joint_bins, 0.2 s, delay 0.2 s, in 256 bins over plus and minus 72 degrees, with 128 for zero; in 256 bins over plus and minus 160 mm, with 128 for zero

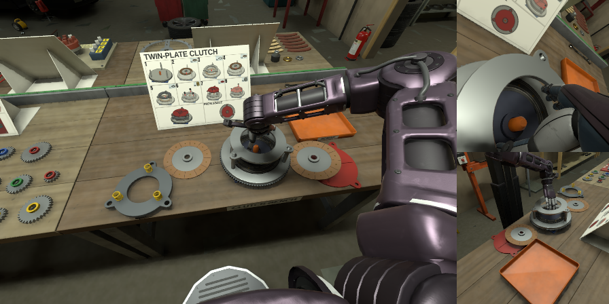R joints 103 43 -124 110 63 -74 104, 492 -203 959, -20 0 -98, 83 -53 -17, 81, tips 33 8 105, 22 113 89, 4 115 98, -13 108 95, -32 103 71. Torso joints 719. Base. Head -13 52. Camera 126 -20 1433, 60 -14 -79, -23 -97 0

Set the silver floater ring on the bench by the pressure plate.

128 128 128 128 129 127 128 255 128 128 128 128 128 128 128 128 128 128 128 128 128 128 128 127 128 128 128 128 128
